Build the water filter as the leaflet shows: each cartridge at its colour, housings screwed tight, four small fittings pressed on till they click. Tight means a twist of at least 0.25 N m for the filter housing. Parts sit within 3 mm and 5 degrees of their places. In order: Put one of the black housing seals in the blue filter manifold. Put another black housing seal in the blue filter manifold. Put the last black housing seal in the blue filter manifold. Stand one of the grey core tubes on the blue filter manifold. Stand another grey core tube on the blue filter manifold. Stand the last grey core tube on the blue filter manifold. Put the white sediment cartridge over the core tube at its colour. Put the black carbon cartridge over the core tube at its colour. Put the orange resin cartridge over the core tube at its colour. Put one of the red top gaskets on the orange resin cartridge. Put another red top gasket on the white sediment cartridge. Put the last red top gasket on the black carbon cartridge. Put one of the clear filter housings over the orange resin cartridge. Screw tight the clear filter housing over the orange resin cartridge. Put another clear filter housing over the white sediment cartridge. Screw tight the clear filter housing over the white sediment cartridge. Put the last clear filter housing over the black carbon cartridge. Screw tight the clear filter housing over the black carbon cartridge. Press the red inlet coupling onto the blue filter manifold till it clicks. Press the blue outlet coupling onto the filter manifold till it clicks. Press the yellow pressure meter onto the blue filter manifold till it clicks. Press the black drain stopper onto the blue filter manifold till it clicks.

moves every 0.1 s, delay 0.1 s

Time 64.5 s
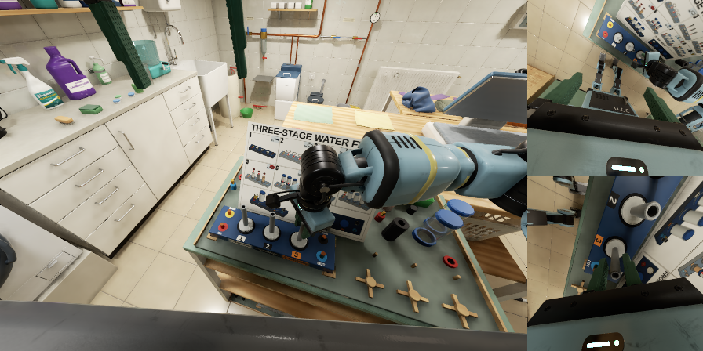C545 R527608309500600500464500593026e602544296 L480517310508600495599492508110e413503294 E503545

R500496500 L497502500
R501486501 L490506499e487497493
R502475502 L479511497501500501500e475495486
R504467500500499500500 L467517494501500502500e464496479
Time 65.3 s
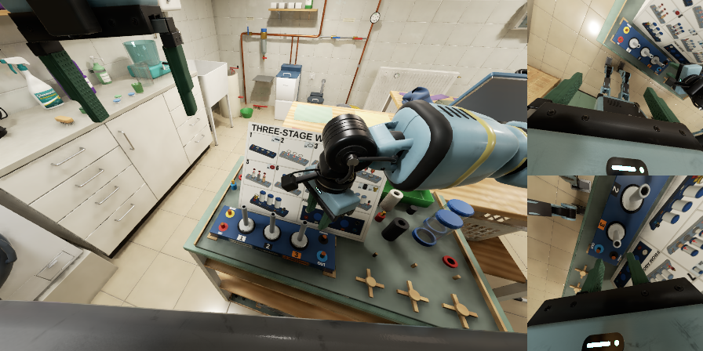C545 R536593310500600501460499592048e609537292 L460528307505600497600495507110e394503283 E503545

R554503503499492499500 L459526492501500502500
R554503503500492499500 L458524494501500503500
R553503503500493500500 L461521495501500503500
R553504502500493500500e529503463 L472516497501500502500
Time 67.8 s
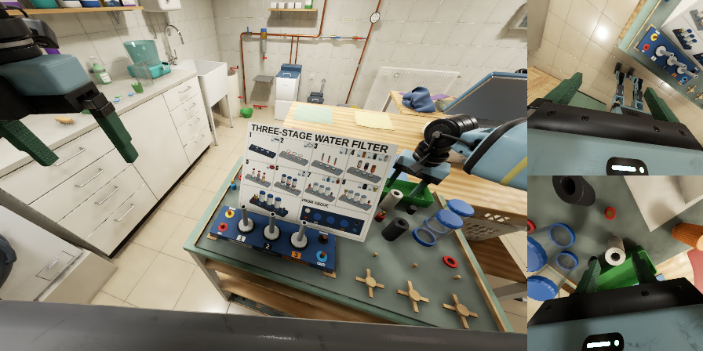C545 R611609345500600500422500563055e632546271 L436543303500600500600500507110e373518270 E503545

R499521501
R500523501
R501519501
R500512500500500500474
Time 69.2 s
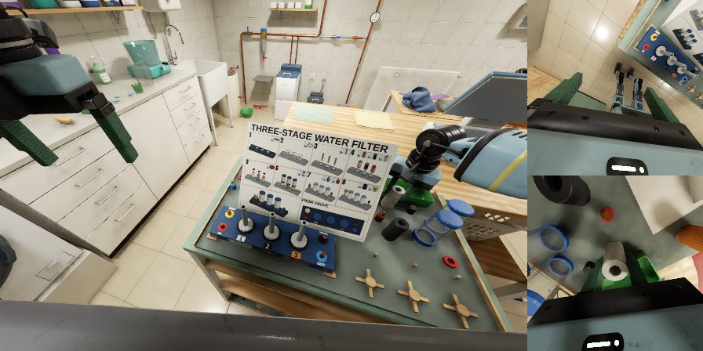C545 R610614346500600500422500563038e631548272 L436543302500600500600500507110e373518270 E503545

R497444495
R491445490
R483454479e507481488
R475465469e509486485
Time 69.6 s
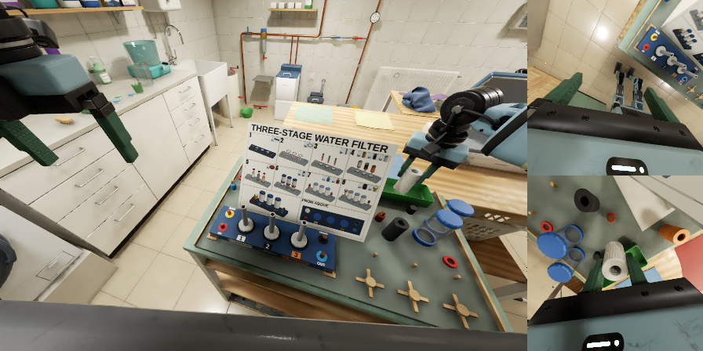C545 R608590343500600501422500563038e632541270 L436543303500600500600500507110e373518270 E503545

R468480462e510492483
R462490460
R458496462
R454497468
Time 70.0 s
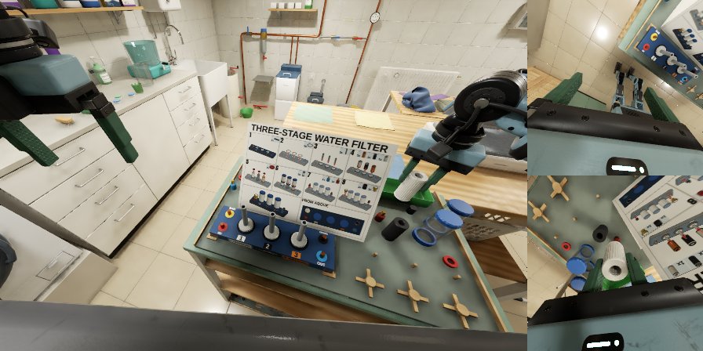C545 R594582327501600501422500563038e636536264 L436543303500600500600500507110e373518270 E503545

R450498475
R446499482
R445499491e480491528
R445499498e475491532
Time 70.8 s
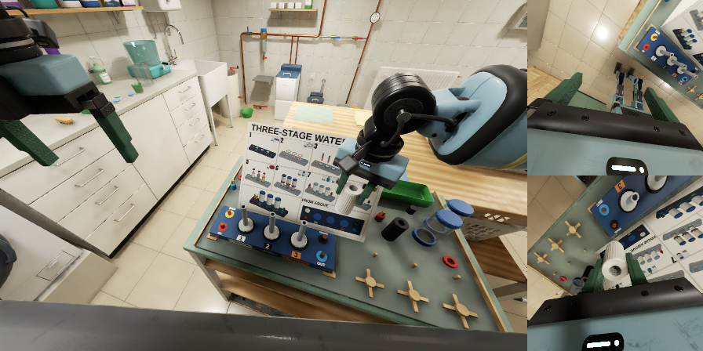C545 R548581317501600500422500563038e620532282 L436543303500600500600500507110e373518270 E503545

R443496504e455494529
R442495504e452493526
R442496505e450494523
R443497506e449495519
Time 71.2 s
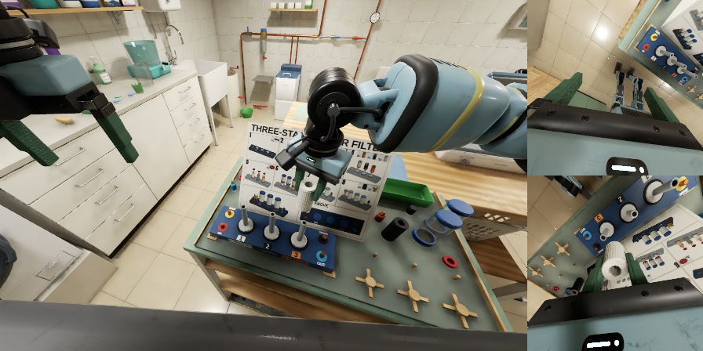C545 R524580318501600500422501563038e600528295 L436543303500600500600500507110e373518270 E503545

R444497506
R445498505
R446501505
R449505505
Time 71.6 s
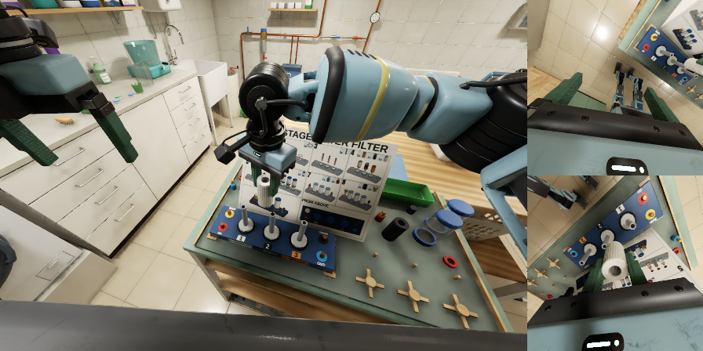C545 R499579320501600500422501563038e577527302 L436543302500600500600500507110e373518270 E503545

R465512503
R483516501
R496513501
R501506501
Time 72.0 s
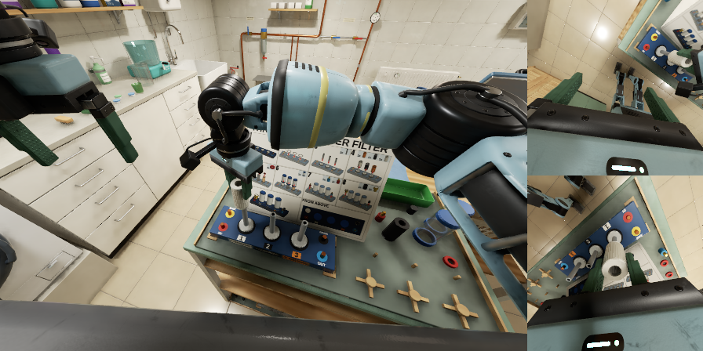C545 R486584321500600500422500563038e561530303 L436543302500600500600500507110e373518270 E503545

hold
hold
hold
R502500500
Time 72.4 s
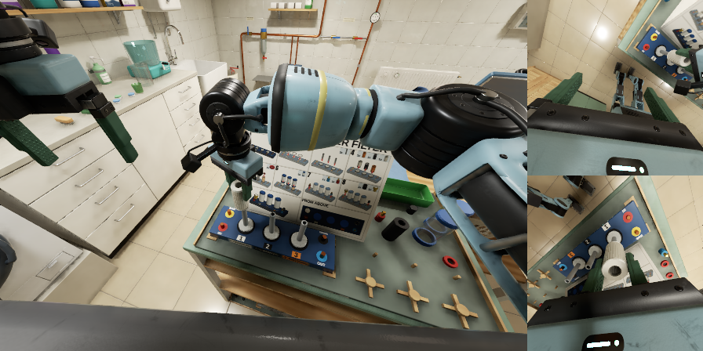C545 R487584321500600500422500563038e562530303 L436543302500600500600500507110e373518270 E503545

R504501500
R504503500
R504504500
R503505499
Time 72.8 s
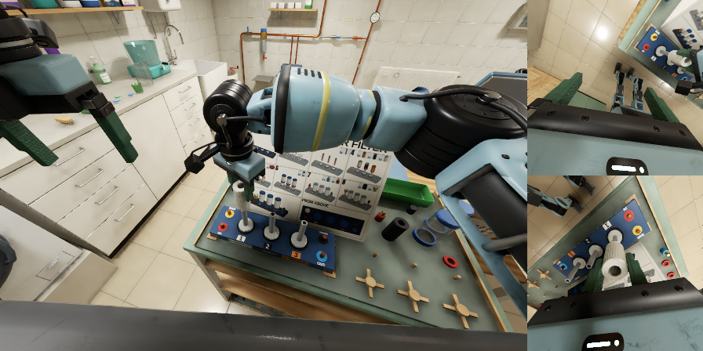C545 R488585321500600500422500563038e563531303 L436543302500600500600500507110e373518270 E503545

R501505499
R500506500
R500508500
R500500500
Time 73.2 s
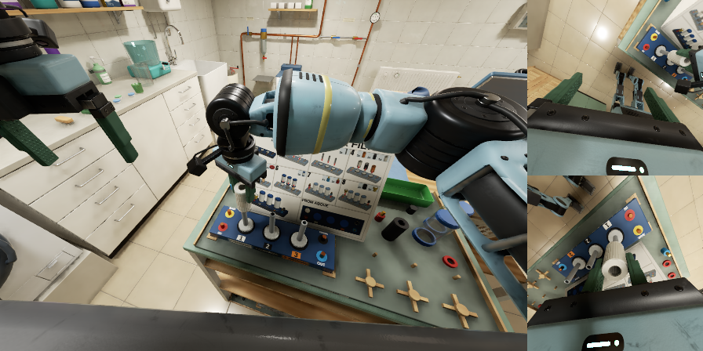C545 R488586321500600501422499563038e564531304 L436543303500600500600500507110e373518270 E503545

hold
hold
hold
hold
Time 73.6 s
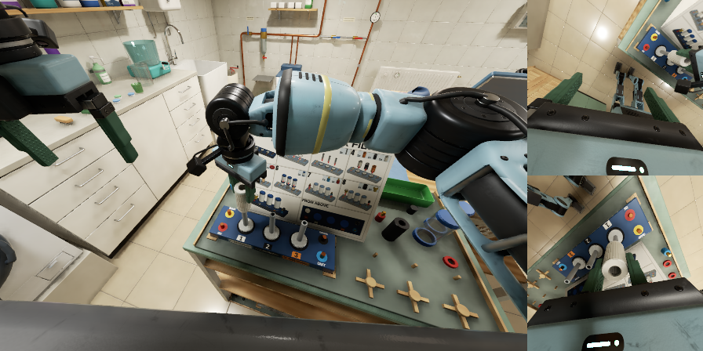C545 R489586321500600500422500563038e564531304 L436543302500600500600500507110e373518270 E503545

hold
R500498499
R500496499
R501496500
hold
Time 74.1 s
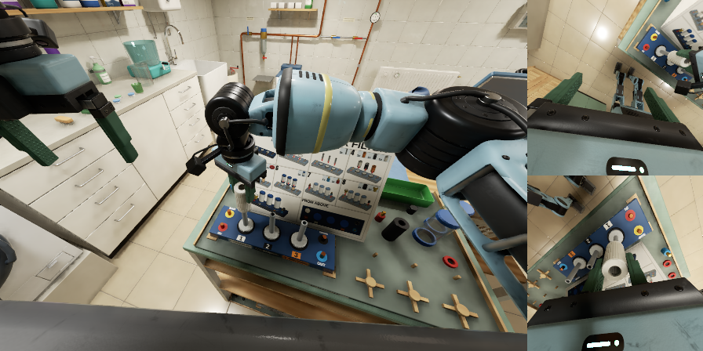C545 R489586321500600500422500563038e564531303 L436543302500600500600500507110e373518270 E503545

hold
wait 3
R499500501
R498501502
R498502502
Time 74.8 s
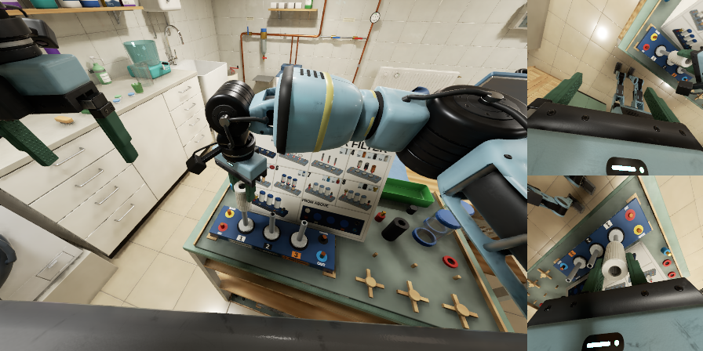C545 R489585321500600500422500563038e564531304 L436543302500600500600500507110e373518270 E503545

R498503501
R499504501
R500505500
R501506500
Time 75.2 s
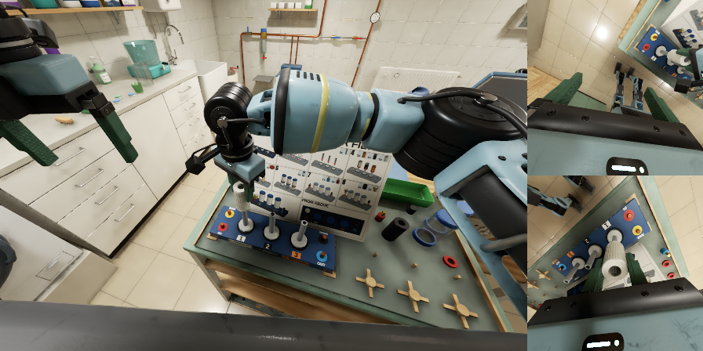C545 R488586322500600500422500563038e563531304 L436543302500600500600500507110e373518270 E503545

R501505500
hold
hold
hold
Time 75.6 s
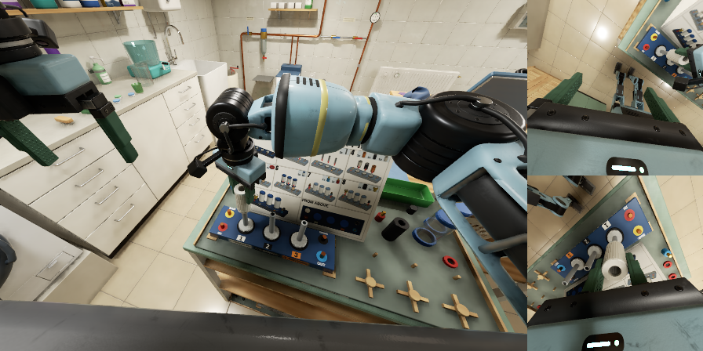C545 R488588322500600500422500563038e563532304 L436543302500600500600500507110e373518270 E503545

R500510500
R500520500
R500530499
R499533498
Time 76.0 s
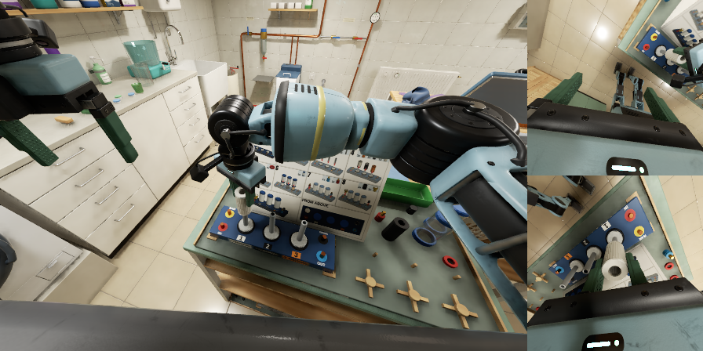C545 R488592322500600500422500563038e563535304 L436543302500600500600500507110e373518270 E503545

R500532498
R500526499
R501519500
R500512501
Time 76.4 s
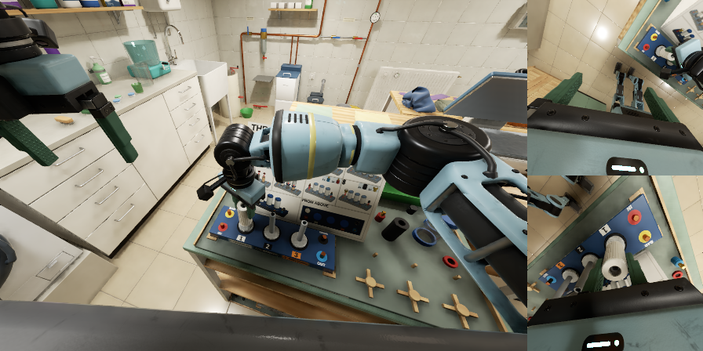C545 R488607321500600500422500563038e563543305 L436543302500600500600500507110e373518270 E503545

R500507501
hold
hold
R500499500
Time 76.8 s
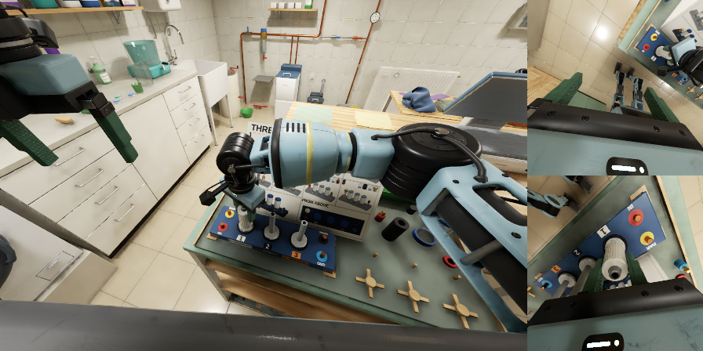C545 R488609321500600500422500563038e563544305 L436543302500600500600500507110e373518270 E503545

hold
hold
R500500500500500500514
R500500500500500500511
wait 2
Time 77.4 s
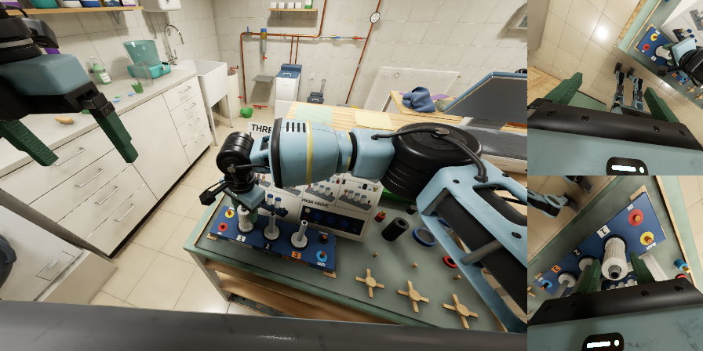C545 R488609321500600500422500563049e563544305 L436543302500600500600500507110e373518270 E503545

R500494500
R500482500
R501470500
R503463500
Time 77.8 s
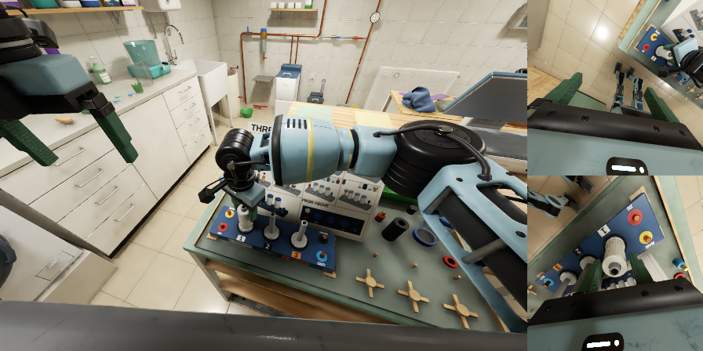C545 R488604321500600500422500563049e563540304 L436543302500600500600500507110e373518270 E503545

R515466499500502500507
R533476497500503500500
R548487497500504500500
R555495498500505500500e552494491
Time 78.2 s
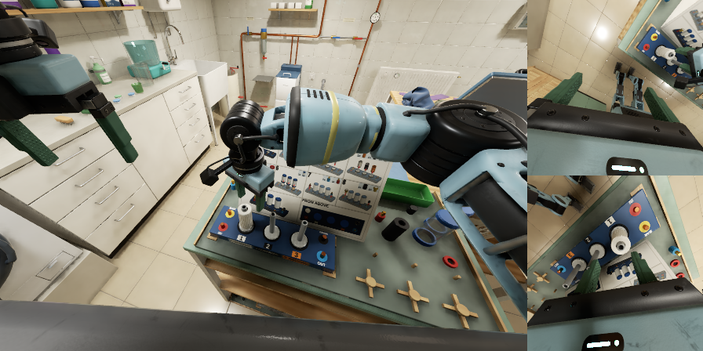C545 R495592321500600501424500565056e571535304 L436543303500600500600500507110e373518270 E503545

R557498498499505500500e553496487
R557497498499505500500e553498483
R557496498500505500500e550499480
R557497498500505500500e548501477
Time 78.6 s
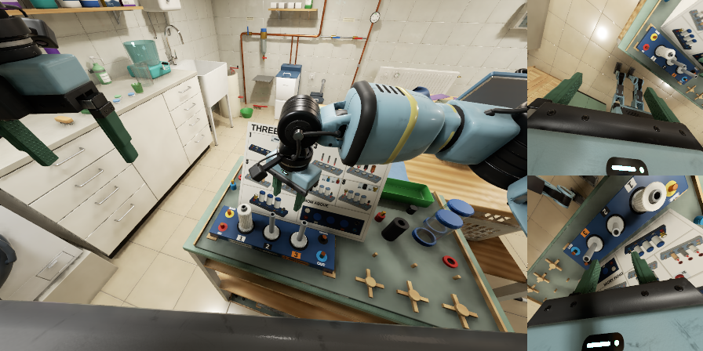C545 R522590320499600501429499571056e599533296 L436543303500600500600500507110e373518270 E503545

R556497498500505499500e546501474
R555498497499505499500e542500472
R555499497499505500500
R557499498500505500500
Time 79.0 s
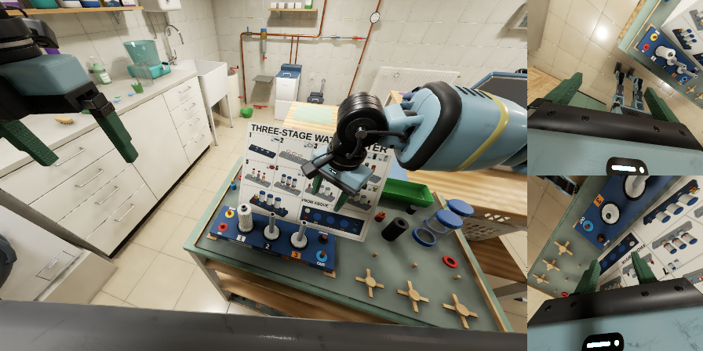C545 R543589319500600501434499575056e614533288 L436543303500600500600500507110e373518270 E503545

R557497499500505499500
R555496498500505499500
R553496498500505500500
R554498498500505500500e524502465
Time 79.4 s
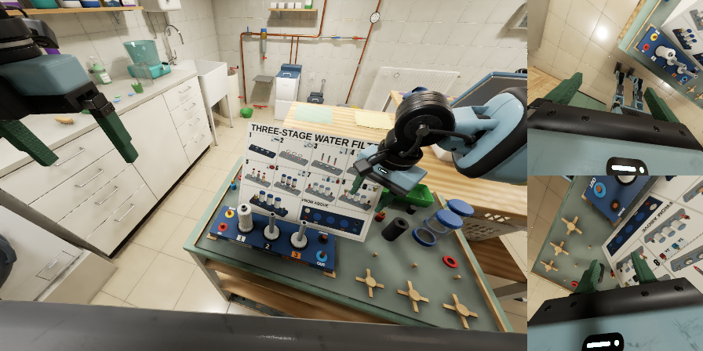C545 R570588319500600501441499581056e633536269 L436543303500600500600500507110e373518270 E503545

R554505498499505500500
R552515498500505499500
R544529497500505499500
R533541498500505500500
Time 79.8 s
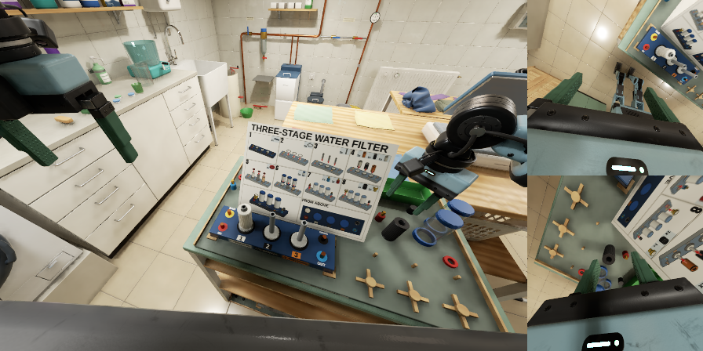C545 R590590318499600501446499584056e639538258 L436542302500600500600500507110e373518270 E503545

R521543499500505500500
R510535501
R502522501
R499509501
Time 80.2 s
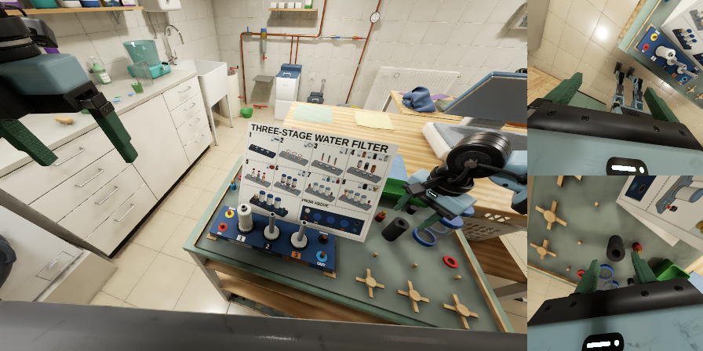C545 R600606318499600500451500587056e642544253 L436542302500600500600500507110e373518270 E503545

R499502501500501500500
hold
hold
hold
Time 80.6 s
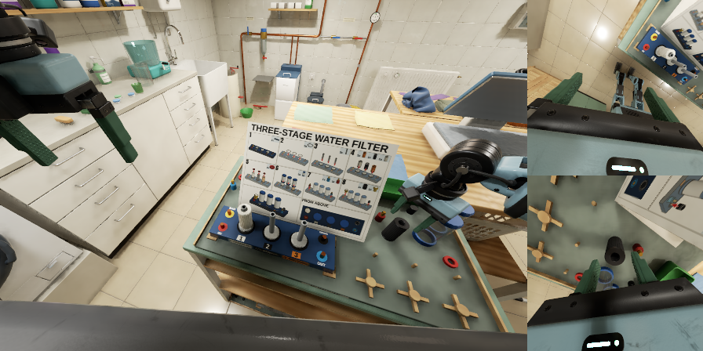C545 R600609318500600500452500588056e642545253 L436542302500600500600500507110e373518270 E503545

R499507500
R499515499
R500521499500500499500e499502502
R500522499
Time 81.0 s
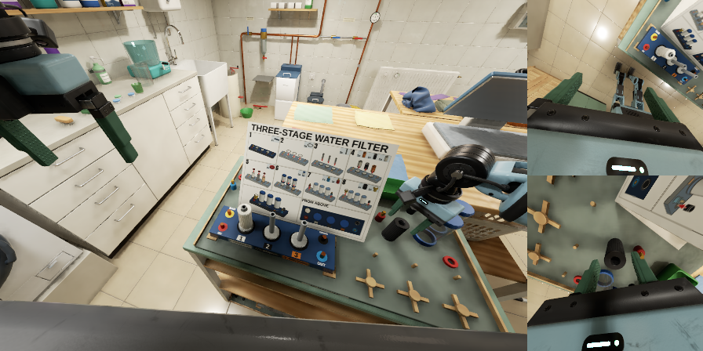C545 R600615318500600500452500588056e642546254 L436543302500600500600500507110e373518270 E503545

R500517499
R501512499500500500473
R501505501
R501503500
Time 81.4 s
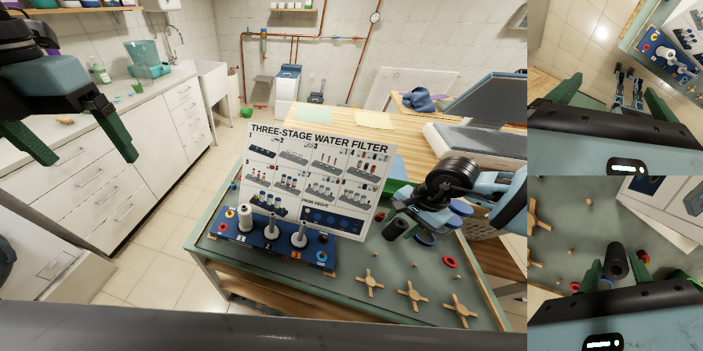C545 R600620318500600500452500588042e641547255 L436543303500600500600500507110e373518270 E503545

hold
hold
R500489500
R499474501
R497457501
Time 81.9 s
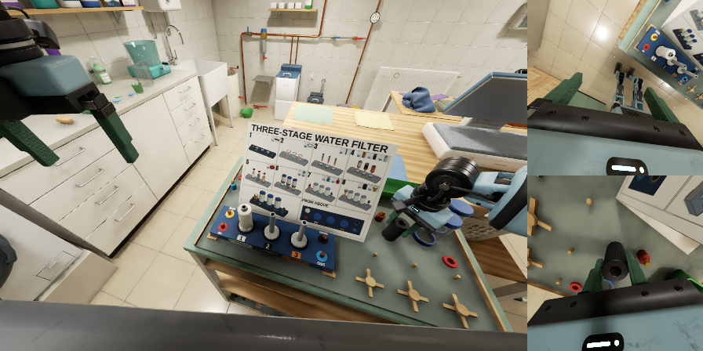C545 R600619318500600500452500588038e641547255 L436543303500600500600500507110e373518270 E503545

R495448500
R486448500
R475454500e493483514
R463465500e490483520
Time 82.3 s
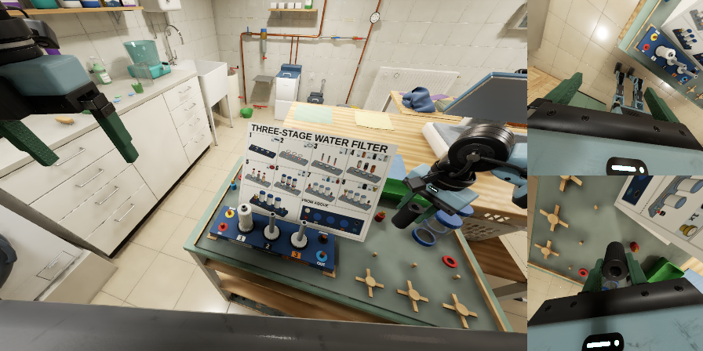C545 R597599318500600501452499588038e641542255 L436543303500600500600500507110e373518270 E503545

R454474500
R447484499
R444491499
R443494499e474490535
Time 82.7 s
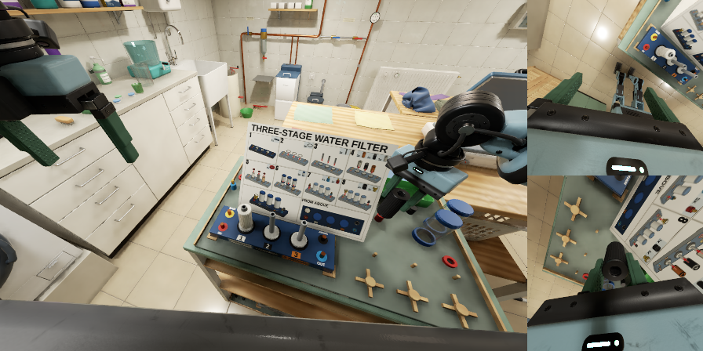C545 R576586318501600501452500588038e632535269 L436543303500600500600500507110e373518270 E503545

R443494499e469489536
R445493498e468489533
R446493497e467492531
R445492499e463490530
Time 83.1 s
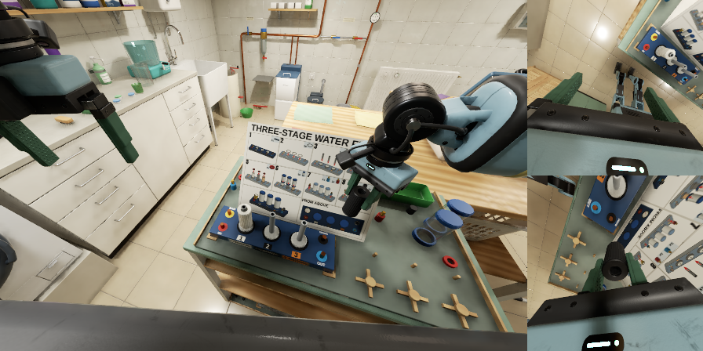C545 R554584316501600500452500588038e622532280 L436543303500600500600500507110e373518270 E503545

R443494500e457491530
R443493500e455491527
R443494499e453492524
R444497499e452495521
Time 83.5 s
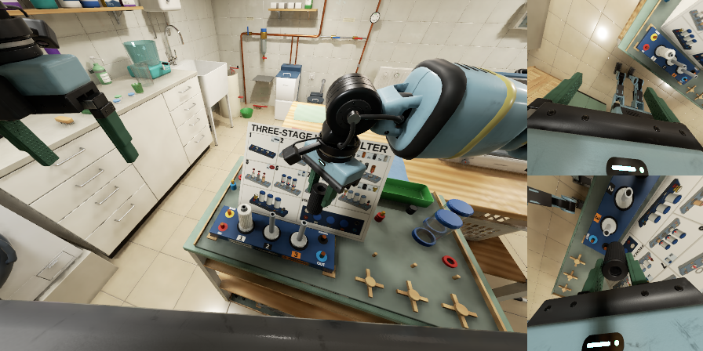C545 R530581316501600500452500588038e604528293 L436543303500600500600500507110e373518270 E503545

R447501501e453498517
R463510501e467503511
R481516500
R494512500500500501500
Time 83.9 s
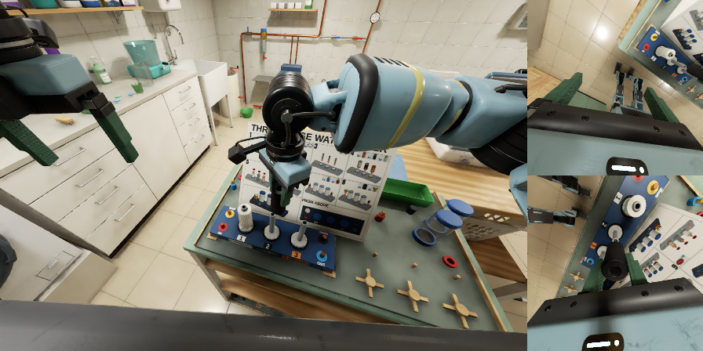C545 R509583316501600500452500588038e584528301 L436543303500600500600500507110e373518270 E503545

R499505500
R500501500
hold
hold
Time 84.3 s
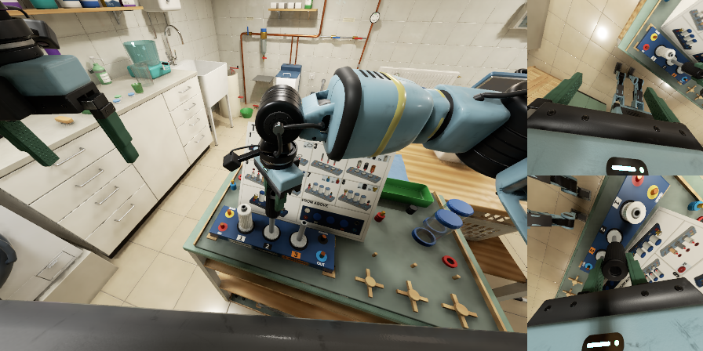C545 R507585316500600500452500588038e583528301 L436543303500600500600500507110e373518270 E503545

hold
hold
R500502498
R500504497
R500506497
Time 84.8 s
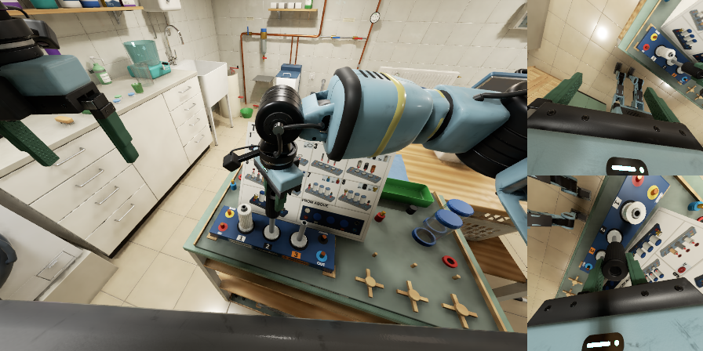C545 R507585315500600500452500588038e583529301 L436543303500600500600500507110e373518270 E503545

R499508499
R499514500
R500522500
R501532500
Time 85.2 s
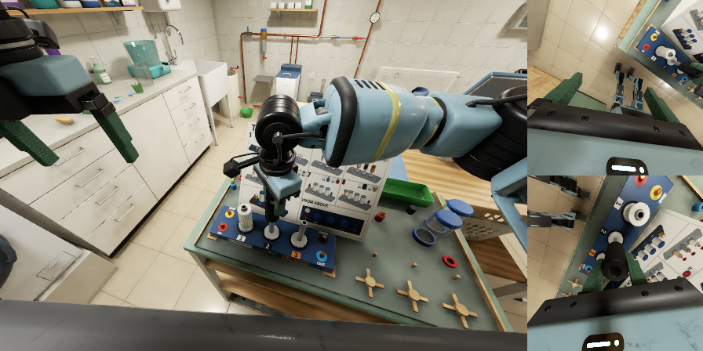C545 R507589315500600500452500588038e583531302 L436543303500600500600500507110e373518270 E503545

R501537501
R500534500
R499527500
R500519500
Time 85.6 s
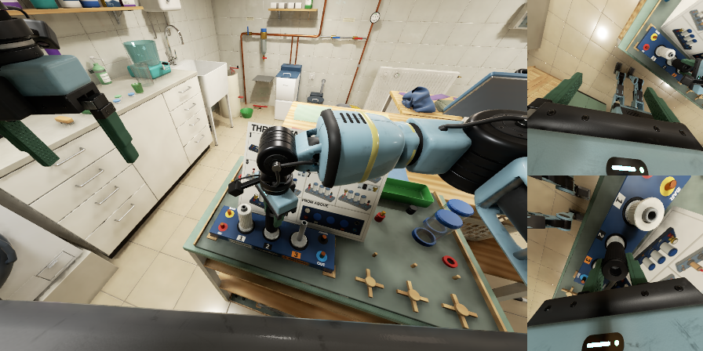C545 R507604315500600500452500588038e583539303 L436543303500600500600500507110e373518270 E503545

R501511500
R501505500
hold
hold
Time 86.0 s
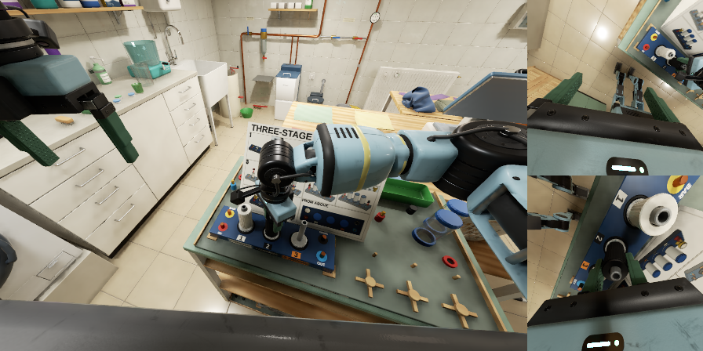C545 R507609315500600500452500588038e583542303 L436543303500600500600500507110e373518270 E503545

R500501500500500500515
R500501500500500500511
hold
hold
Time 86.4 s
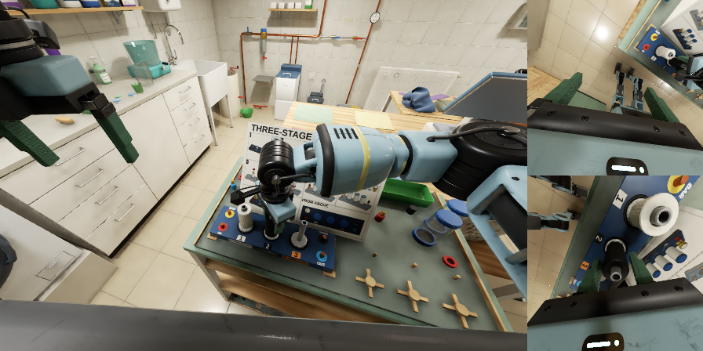C545 R507610315500600500452500588049e583542303 L436543303500600500600500507110e373518270 E503545

R500494500
R500483499
R500468499
R500456500499502501500e503474497
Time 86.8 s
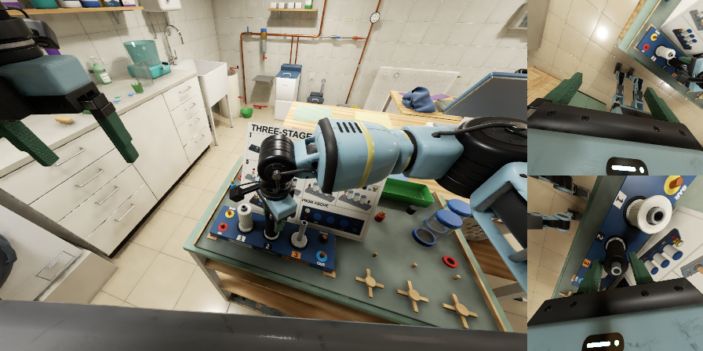C545 R507602315500600500452500588049e583538302 L436543303500600500600500507110e373518270 E503545

R503450503499504503507
R509450508498507504500
R516455513497508505500
R523462517497509506500
